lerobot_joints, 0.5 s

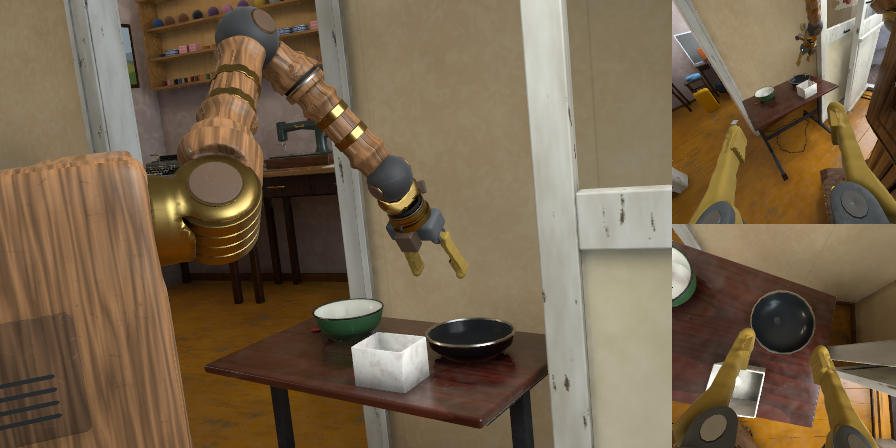R joints 139 15 -58 121 122 -28 71, 308 -633 763, 34 -47 -81, -81 -59 0, 70. L joints 143 55 29 139 58 -21 38, 338 62 900, 15 -96 -22, -99 -16 3, 100. Torso joints 180. Camera -826 -139 1045, 95 -27 -15, -29 -95 -12
{"right_j1.pos": 138.7, "right_j2.pos": 14.7, "right_j3.pos": -58.3, "right_j4.pos": 120.8, "right_j5.pos": 122.1, "right_j6.pos": -27.7, "right_j7.pos": 71.1, "right_grip.pos": 70, "left_j1.pos": 143.1, "left_j2.pos": 54.5, "left_j3.pos": 29.1, "left_j4.pos": 139.3, "left_j5.pos": 57.5, "left_j6.pos": -21.3, "left_j7.pos": 37.5, "left_grip.pos": 100, "t1.pos": 180.2}

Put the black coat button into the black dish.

{"right_j1.pos": 139.5, "right_j2.pos": 14.7, "right_j3.pos": -58.3, "right_j4.pos": 120.9, "right_j5.pos": 121.3, "right_j6.pos": -27.1, "right_j7.pos": 71.6, "right_grip.pos": 70, "left_j1.pos": 143.1, "left_j2.pos": 54.5, "left_j3.pos": 29.1, "left_j4.pos": 139.4, "left_j5.pos": 57.6, "left_j6.pos": -21.3, "left_j7.pos": 37.5, "left_grip.pos": 100, "t1.pos": 180.1}
